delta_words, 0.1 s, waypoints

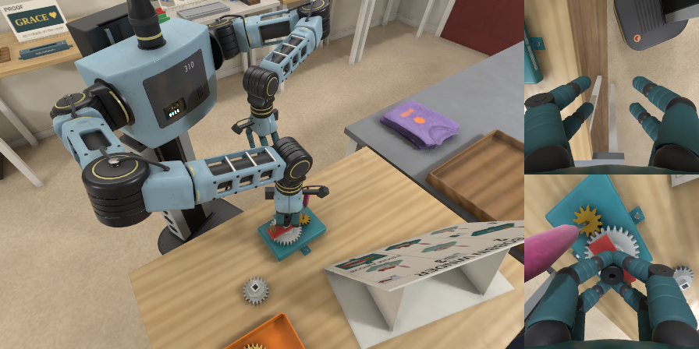R 45 614 383, 0 100 0, -2 0 -100, 0, tips 19 -4 130, 19 7 131, -19 5 131, -19 -6 131. L -13 576 606, 0 100 0, -53 0 85, 46, tips 19 31 131, 19 -31 131, -19 -31 131, -19 31 131. Base. Camera 1531, -2 75 66, 100 3 0

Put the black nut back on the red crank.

R down 1 cw 1 open 1t500505498i500492496m500490495r500510496 L right 0 tipaway 0t500501500i500499500m500500500r500500500 B500500500
